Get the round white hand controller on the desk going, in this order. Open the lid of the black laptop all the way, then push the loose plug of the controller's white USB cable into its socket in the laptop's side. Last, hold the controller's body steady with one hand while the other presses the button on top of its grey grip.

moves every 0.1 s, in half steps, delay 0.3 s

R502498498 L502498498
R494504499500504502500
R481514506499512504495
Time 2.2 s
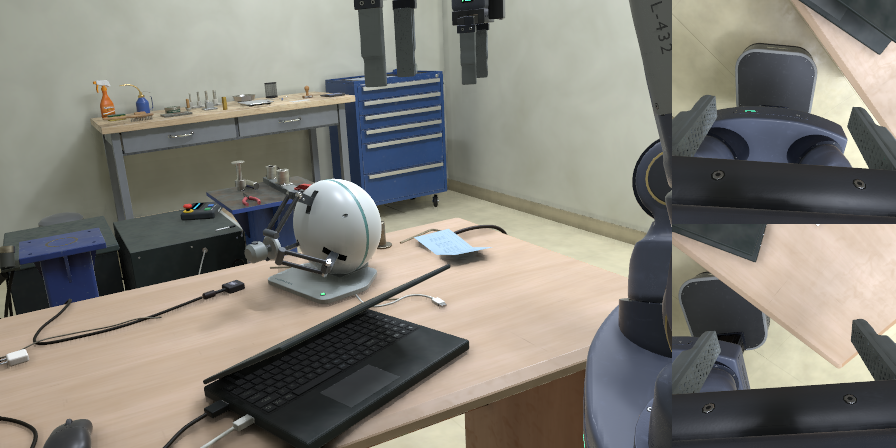C516 R555528508500600500535500594110e620478465 L516520427500600500535500594110e553477359

R460528514498524509500
R439542522498536513491
R424552527497546515500
R416558530495550517486
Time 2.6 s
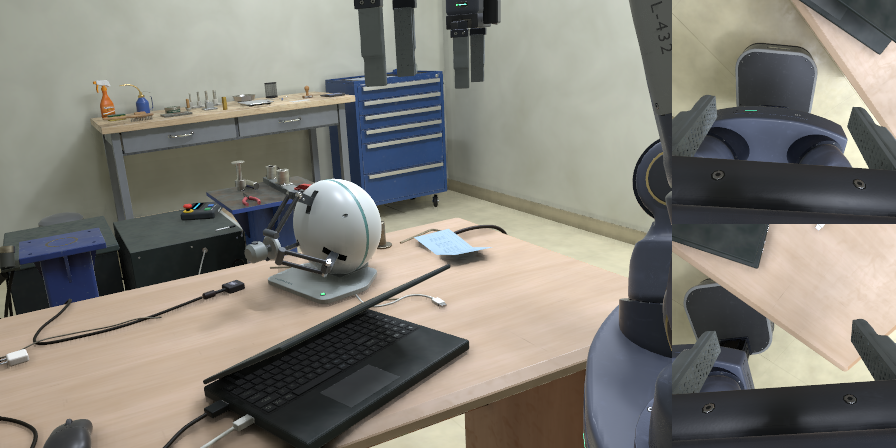C516 R551531510497600499543502590110e618479467 L516520427500600500535500594110e553477360

R413560533495552517500
R411562535497554519487
R411560533497552519500
R411560533497552519496
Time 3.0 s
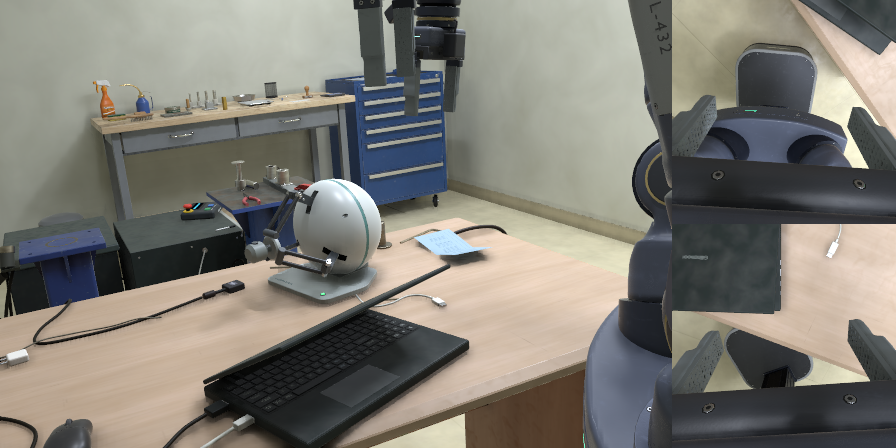C516 R536542516487599498568510573097e611480473 L516520427500600500535500594110e553477360

R413560535495552519500
R409562538495554519496
R411560537497554519500
R409560538497554519495
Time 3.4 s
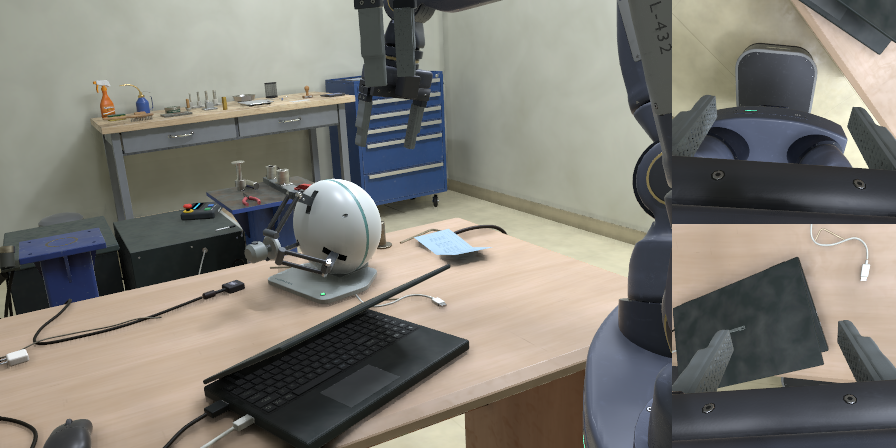C516 R517555523475597503588521542087e600484482 L516520427500600500535500594110e553477359

R413558535497552519500
R411560537497554519496
R412560539497554519500
R413560537497554519496
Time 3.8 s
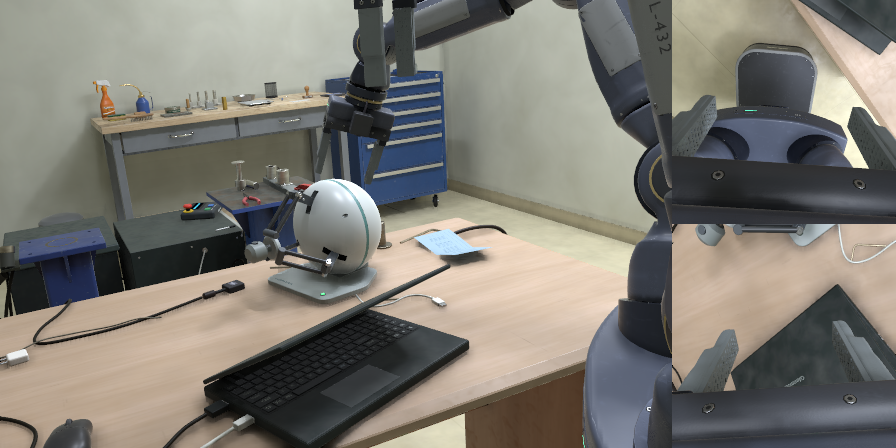C516 R496570532465593512594535501078e583493489 L516520427500600500535500594110e553476359

R415558536497554519500
R415558536497552519496
R417556536497550517500e414578498
R425552535497546517500
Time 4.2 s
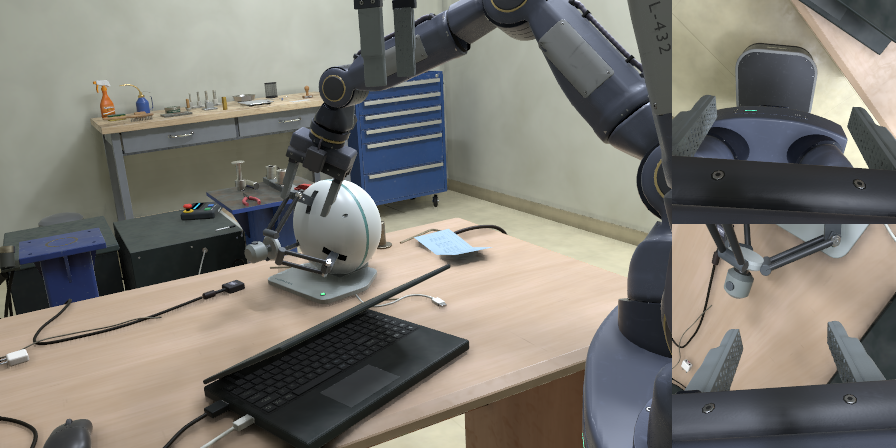C516 R480582539461590522584544469070e569500490 L516520427500600500535500594110e553476359

R442540527499538515500
R461526518500526510500
R477510508501514506500
R492502501500506502503
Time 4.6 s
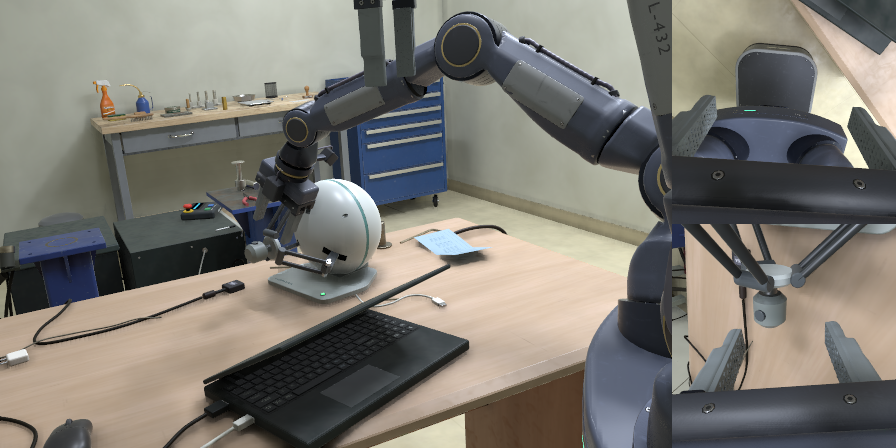C516 R464594547461586533563551441066e552515490 L516520427500600500535500594110e553477359

R500498498
hold
R502498498502500500496
hold
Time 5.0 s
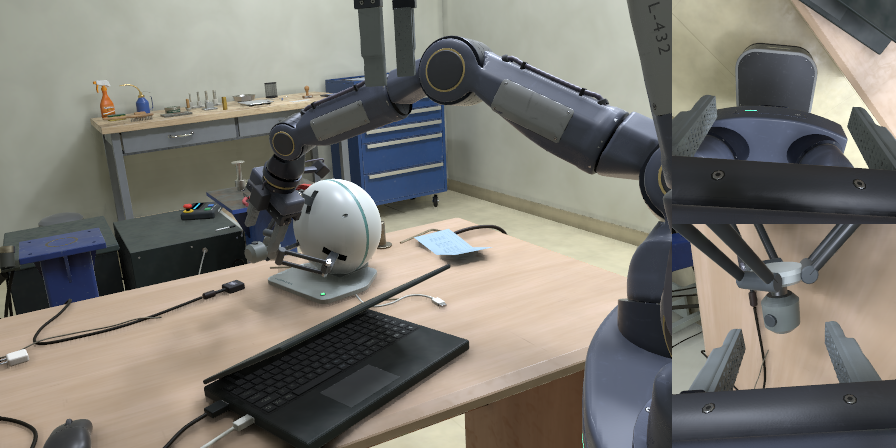C516 R459596549462585536555553435067e546523488 L516520427500600500535500594110e553476359

hold
R502496498500500500506
hold
hold
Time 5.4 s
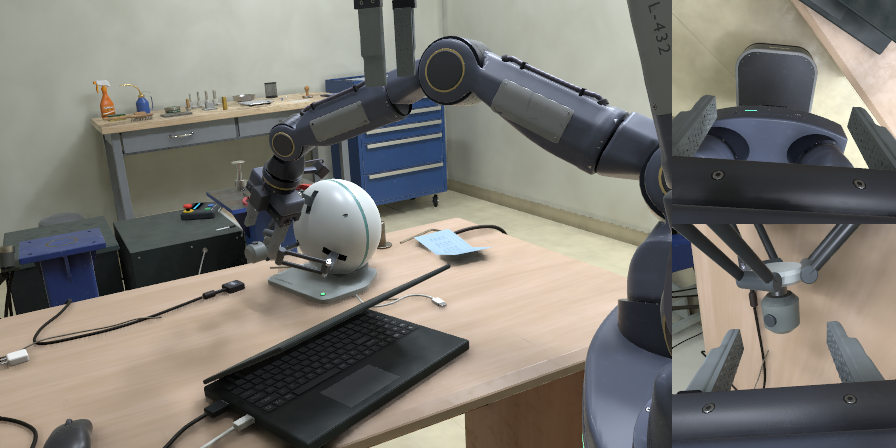C516 R459596549462585537555553436069e546523488 L516520427500600500535500594110e553477359

hold
hold
R504496497
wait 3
R498508502
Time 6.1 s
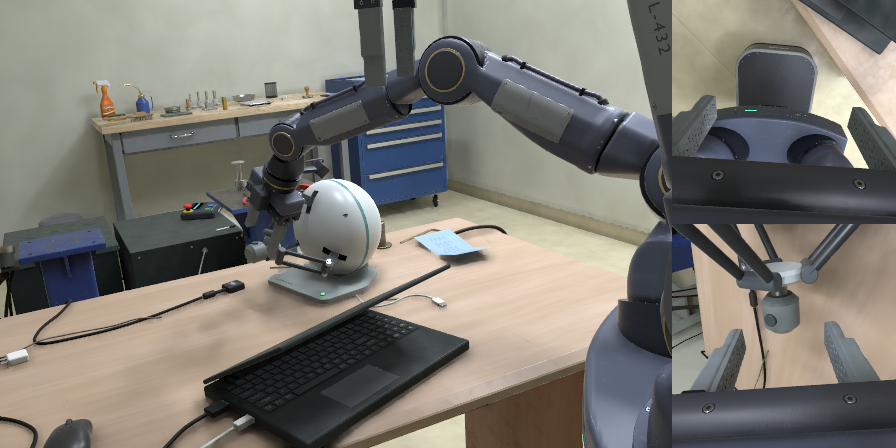C516 R459596549462585537556553436065e546522488 L516520427500600500535500594110e553477359

R493518507
R486530513
R482534514
R484536513
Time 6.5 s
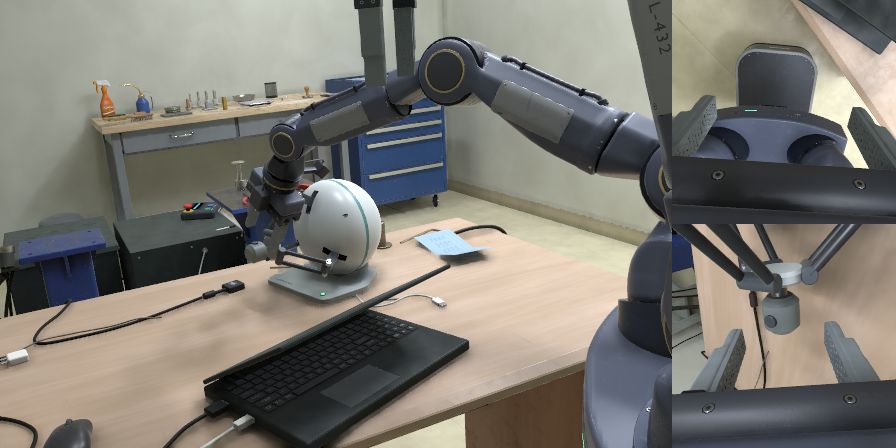C516 R459597549462585537556553436065e546523488 L516520427500600500535500594110e553477359

R488528510
R491520508
R495514505
R498508502
